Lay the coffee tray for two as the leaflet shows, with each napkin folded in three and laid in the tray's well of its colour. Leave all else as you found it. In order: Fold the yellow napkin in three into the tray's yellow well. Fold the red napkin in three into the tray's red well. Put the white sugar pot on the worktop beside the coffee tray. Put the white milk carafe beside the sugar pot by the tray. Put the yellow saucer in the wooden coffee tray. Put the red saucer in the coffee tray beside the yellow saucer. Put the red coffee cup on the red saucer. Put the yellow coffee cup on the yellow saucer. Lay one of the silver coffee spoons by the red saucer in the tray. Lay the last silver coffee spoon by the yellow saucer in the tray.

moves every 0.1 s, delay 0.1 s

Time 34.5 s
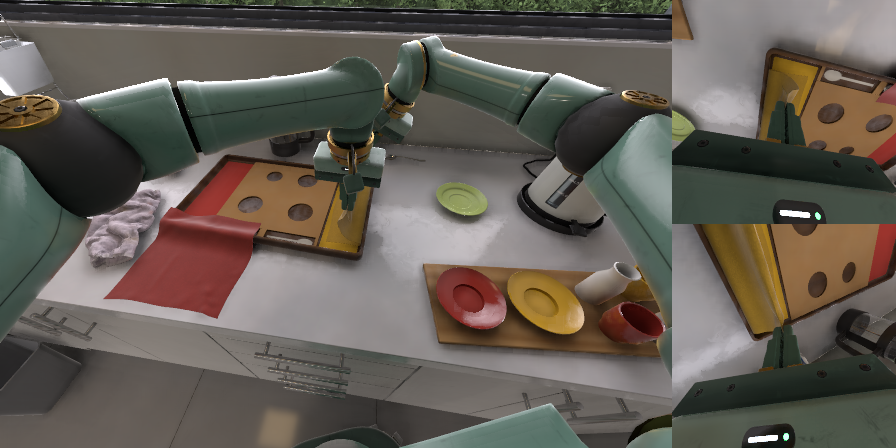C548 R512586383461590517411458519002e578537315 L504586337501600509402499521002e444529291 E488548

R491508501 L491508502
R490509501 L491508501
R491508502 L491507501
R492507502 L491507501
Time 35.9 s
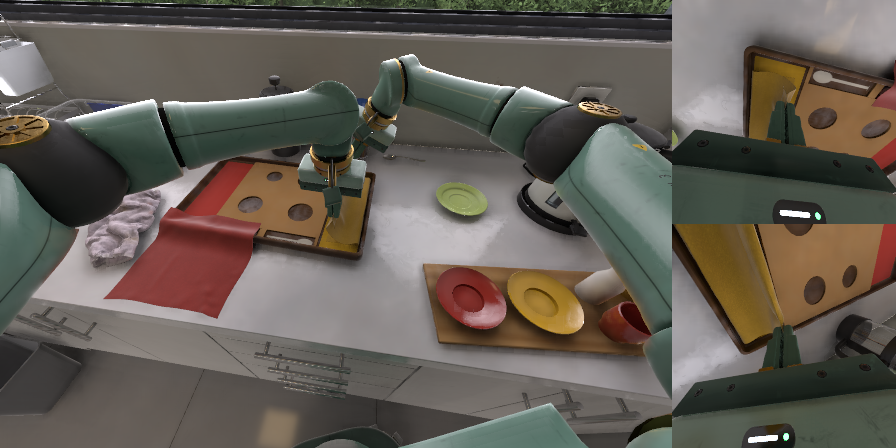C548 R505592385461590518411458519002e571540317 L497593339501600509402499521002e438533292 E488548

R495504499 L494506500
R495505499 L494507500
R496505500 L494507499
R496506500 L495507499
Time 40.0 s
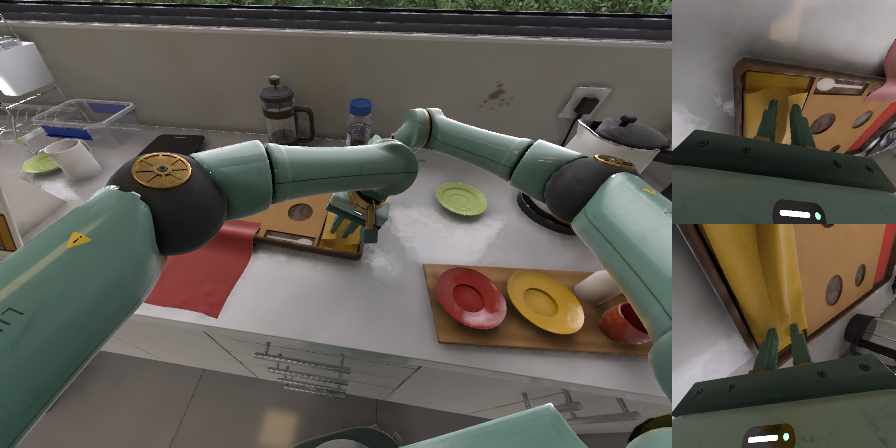C548 R512607383444580521421440517018e584555312 L500607338465592517409462519019e461540289 E488548

L500499503500500499500
L501499505
L501499506501500498500
L501499506501501498500
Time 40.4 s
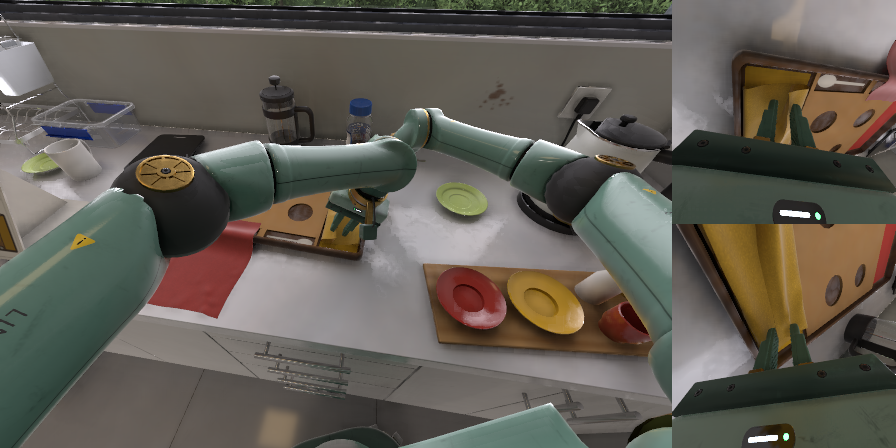C548 R512607383444580521421440517018e584555312 L501606339466593517409463519019e461540289 E488548

L500500505500501498500
L500502504
L500504504
L499505502
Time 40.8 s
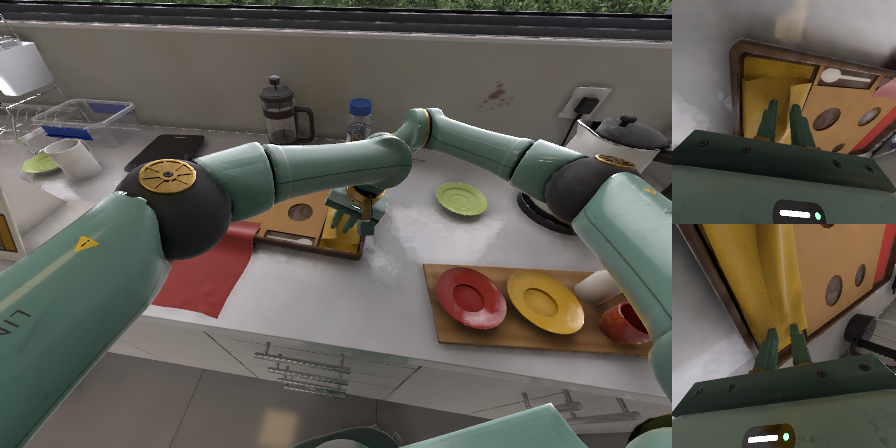C548 R512607383444580521421440517018e584555312 L501607342469593517408465519019e462541289 E488548

L499504501501500500500
hold
hold
L500499499500500500491
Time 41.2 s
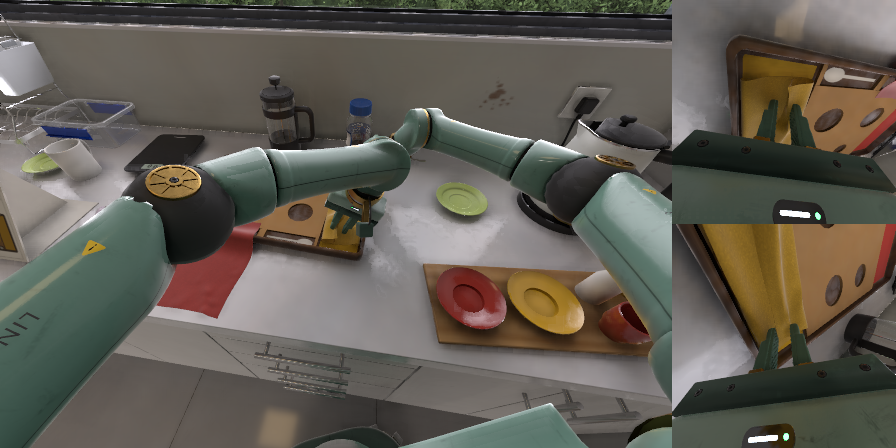C548 R512607383444580521421440517018e584555312 L500609342468593518408465519019e462542289 E488548

hold
hold
hold
L500500500500500500491
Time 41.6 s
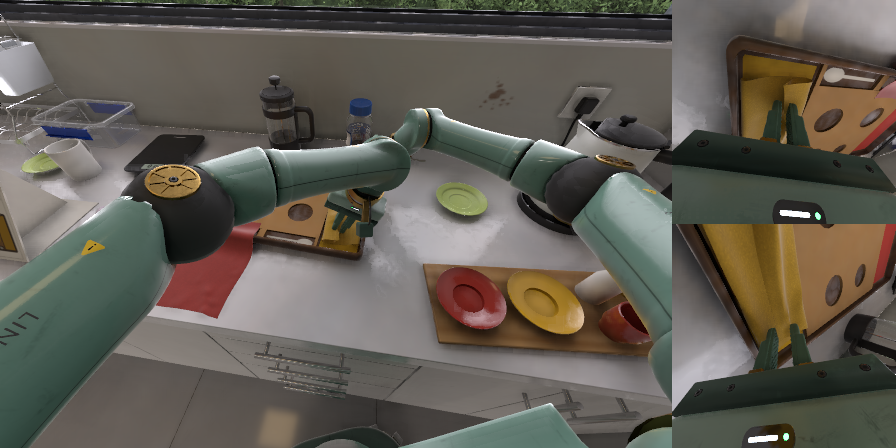C548 R512607383444580521421440517018e584555312 L500608342468593518408465519009e462542289 E488548

hold
hold
hold
L501498499500500498500
L502495499499500496500
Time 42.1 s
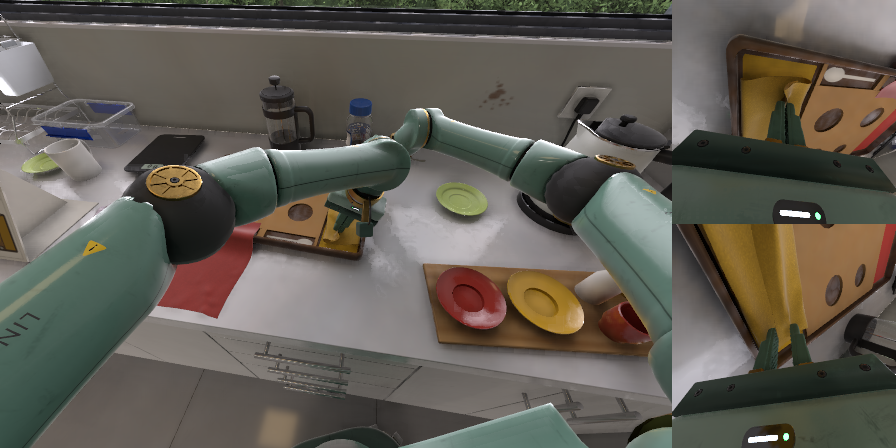C548 R512607383444580521421440517018e584555312 L500609342469593518408466519002e462543289 E488548

L502493499499500494500
L503492499498500492500
L504492498498500490500
L505493498498500489500
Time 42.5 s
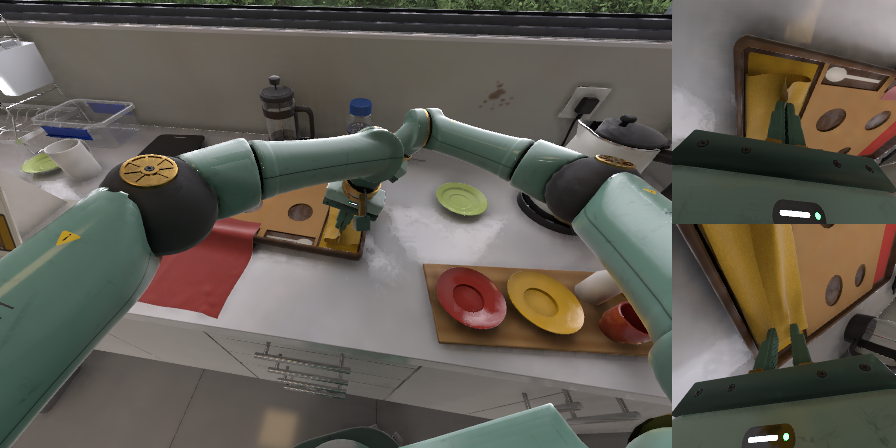C548 R512607383444580521421440517018e584555312 L502606342478596516405475520002e458541290 E488548

L505495498498500489500
L505497498497500489500
L505498498497500488500
L505497498498500488500
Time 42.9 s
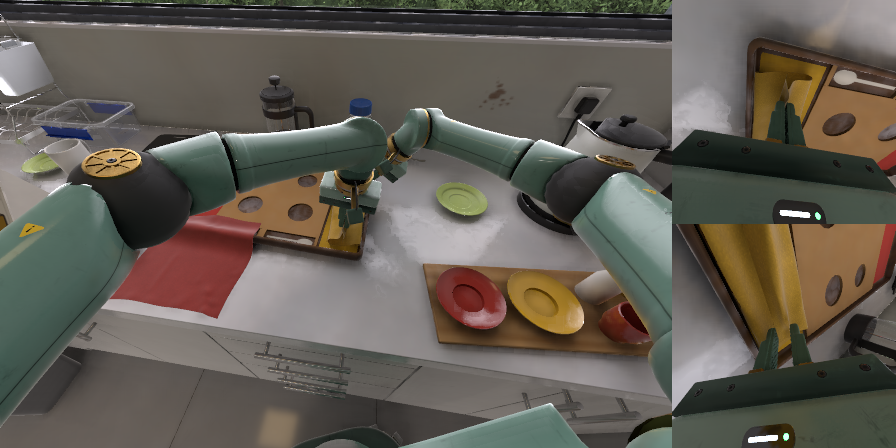C548 R512607383444580521421440517018e584555312 L504604342494599512402492520002e451540291 E488548

L505497498498500488500
L505498498497500489500
L505498498497500489500e487503500
L505498498498500489500
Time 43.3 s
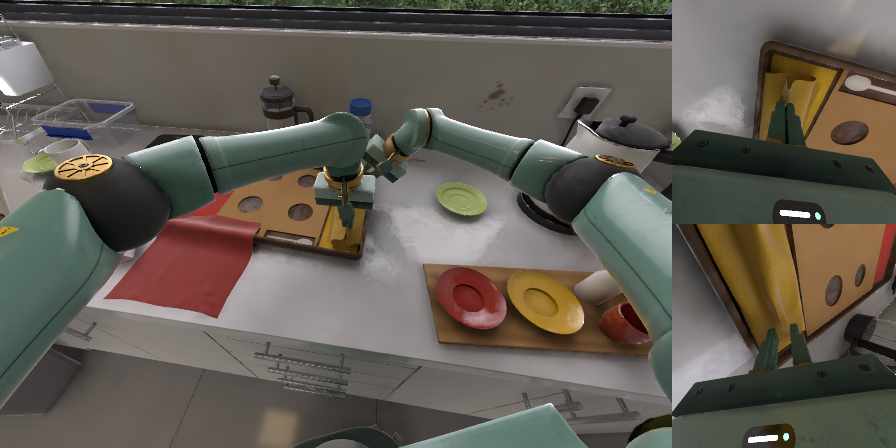C548 R512607383444580521421440517018e584555312 L506603341511599509403509520002e444542292 E488548

L503498498499500492500
L502499499499500494500
hold
hold
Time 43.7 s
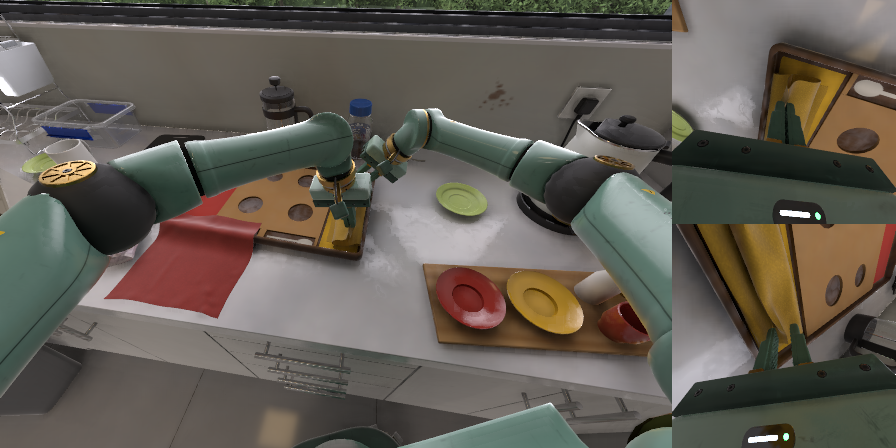C548 R512608383444580521421440517018e584555312 L507603341522597507404520520002e439544292 E488548

hold
R499501500
R499503500500500500492
hold
hold
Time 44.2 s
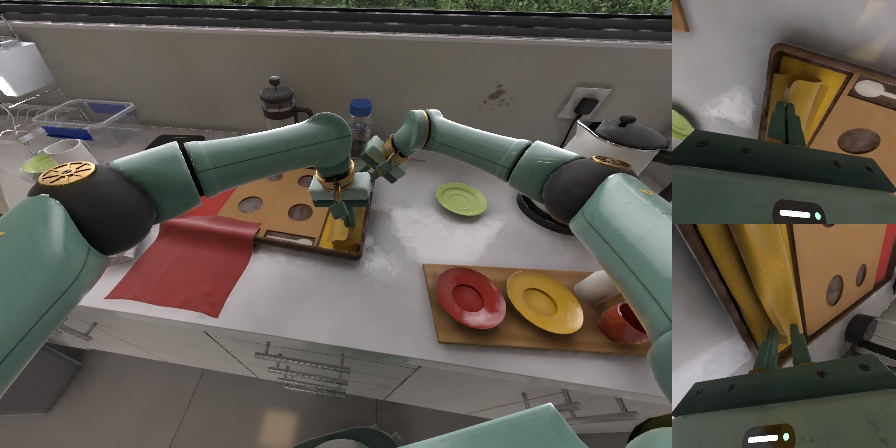C548 R511608383444580521421440517016e583555312 L507603341522597507404520520002e439544292 E488548

R500499499500500500497
hold
R500499500500500500506 L500500499
hold
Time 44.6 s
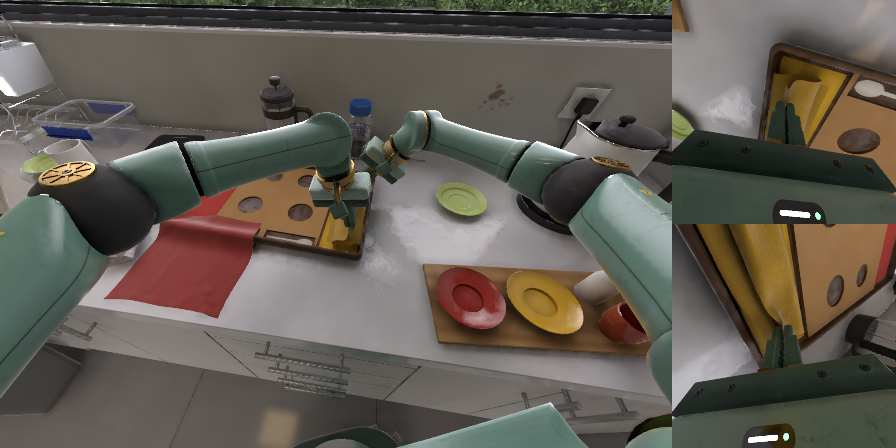C548 R511609383444580521421440517004e583555312 L507603341522597507404520520002e439544292 E488548

hold
R500500499500500500495
hold
hold
hold
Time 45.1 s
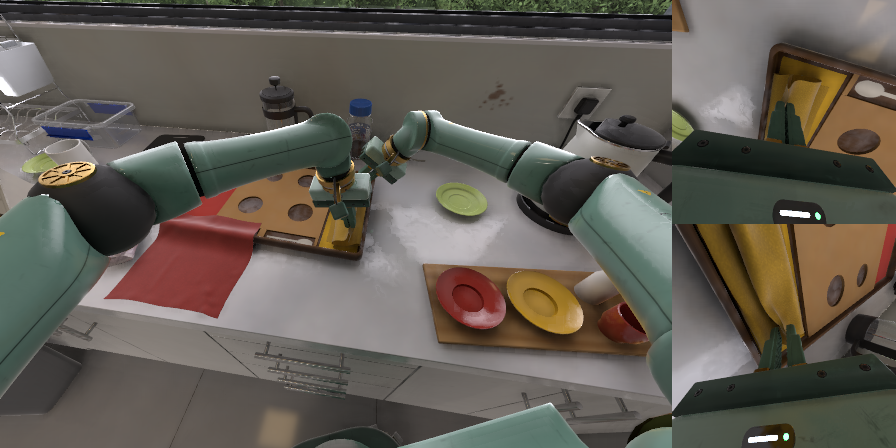C548 R511609383444580521421440517009e583555312 L507603341522597507404520520002e439544292 E488548

hold
hold
hold
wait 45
R500497499500500498500 L500499499500500499500
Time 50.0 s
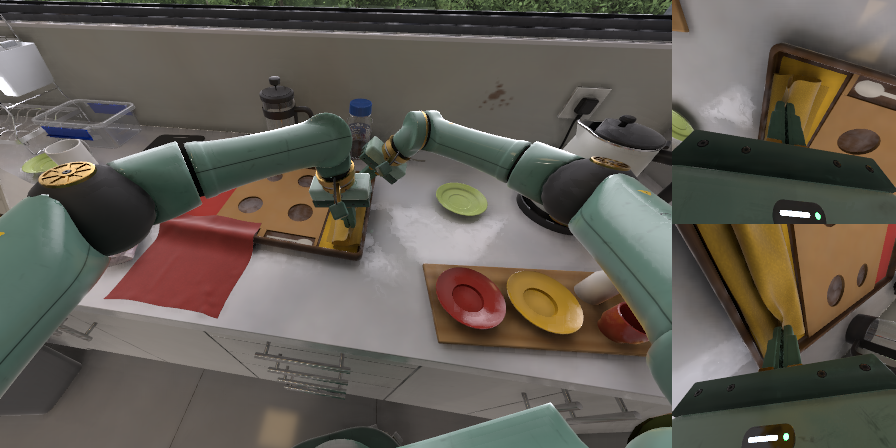C548 R511609383444580521421440517002e583555312 L507603341522597507404520520002e439544292 E488548

R501496499500500496500 L501499499499500498500
R502494498499500493500 L501499499499500498500
R504494498499500490500 L502499499499500497500
R505494498499501489500 L502498499499500496500
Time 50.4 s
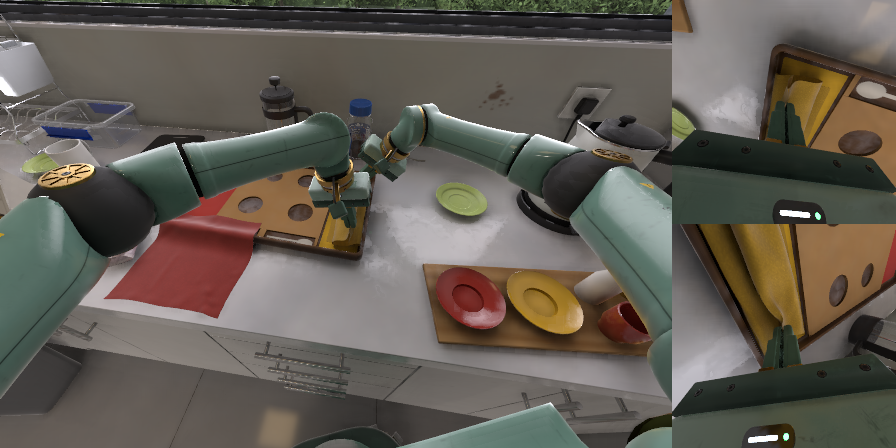C548 R512607383450584520417447517002e582553313 L507603341524597506405523520002e438545292 E488548

R506495498498501488500 L502498499500500496500
R506497498498500488500 L502499499500500496500
R506498499498500488500 L502500499499500497500
R506499499497500488500 L502500499499500497500
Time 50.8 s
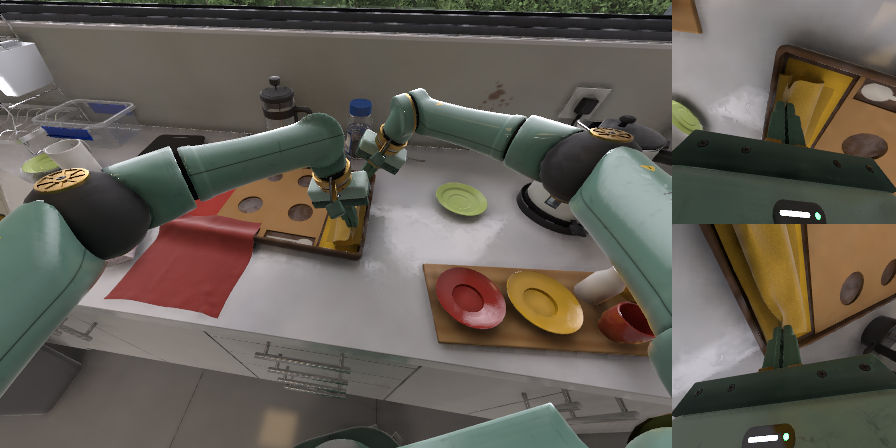C548 R515606382465592518409462519002e579547315 L508602341530595505406528519002e437546292 E488548

R505498499497500488500 L502500499500500497500
R505498498498500488500 L502500499500500497500
R506499498498500489500 L502499499499500497500
R505499499498500491500 L502500499
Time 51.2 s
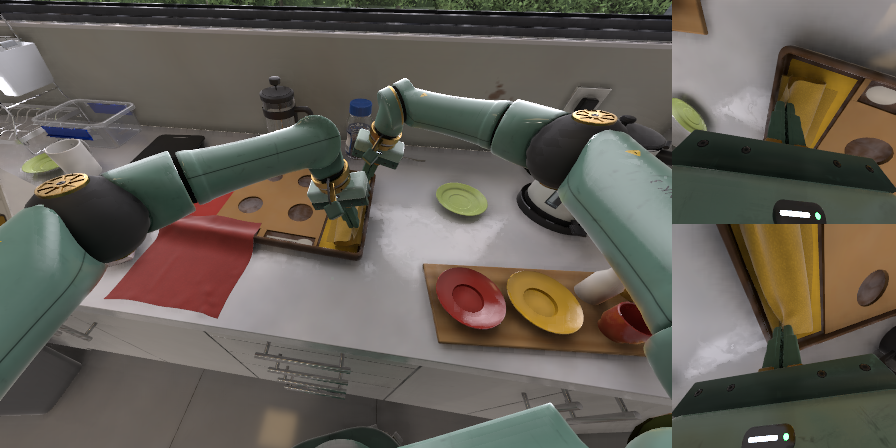C548 R517606382482597515404479520002e572542316 L509603340534594504407532519002e436547292 E488548

R503500499498500494500 L501500499500500499500
hold
R500499499500500499500
hold
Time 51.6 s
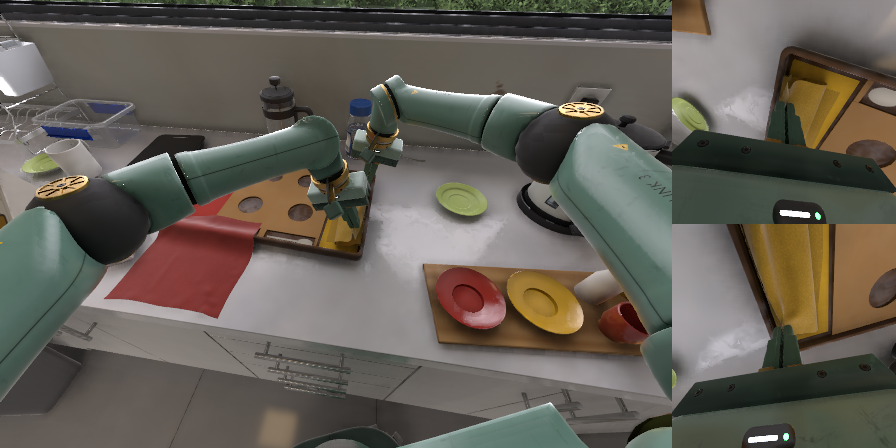C548 R519606382489599513403486520002e568541317 L509603340535594504408534519002e435548292 E488548

hold
R500501500500500499500 L500501499
R500502500 L500502499500500499500
R499503500500500498500 L498503500
